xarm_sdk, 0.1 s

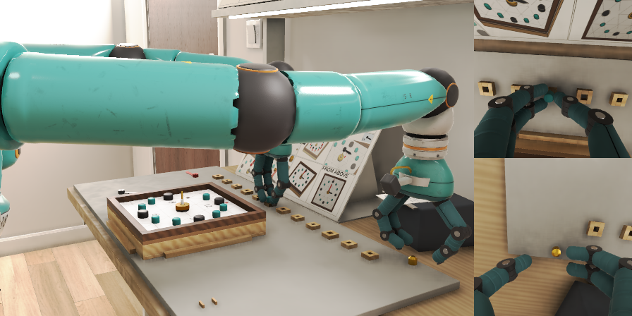R 682 -330 33, 0 1 -100, -17 99 1, 42, tips 0 -36 135, 12 23 130, -12 24 131. L 641 12 34, -1 7 -100, 0 -100 -7, 7, tips 0 9 146, 12 -15 147, -12 -15 147. Base. Camera 121 -825 337, 45 86 -22, 88 -47 -1
right.set_servo_cartesian([682.1, -329.8, 32.6, 179.7, 0.2, -170.1])
right.set_gripper_position(285)
right.move_thumb(0.0, -35.6, 134.7)
right.move_index(11.5, 23.5, 130.5)
right.move_middle(-11.5, 24.0, 130.5)
left.set_servo_cartesian([640.9, 11.9, 33.9, -176.2, 0.5, 0.1])
left.set_gripper_position(45)
left.move_thumb(0.0, 9.0, 145.8)
left.move_index(11.5, -14.9, 146.8)
left.move_middle(-11.5, -14.7, 147.4)
base.move(0.0, 0.0, 0.0)

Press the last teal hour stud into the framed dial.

right.set_servo_cartesian([683.0, -330.1, 30.1, 179.7, 0.2, -170.1])
right.set_gripper_position(208)
right.move_thumb(0.0, -27.7, 129.4)
right.move_index(11.5, 18.6, 130.5)
right.move_middle(-11.5, 19.4, 130.6)
left.set_servo_cartesian([639.2, 12.1, 46.0, -176.2, 0.5, -0.2])
left.set_gripper_position(0)
left.move_thumb(0.0, 4.6, 143.2)
left.move_index(11.5, -8.3, 145.3)
left.move_middle(-11.5, -7.1, 145.0)
base.move(0.0, 0.1, 0.0)
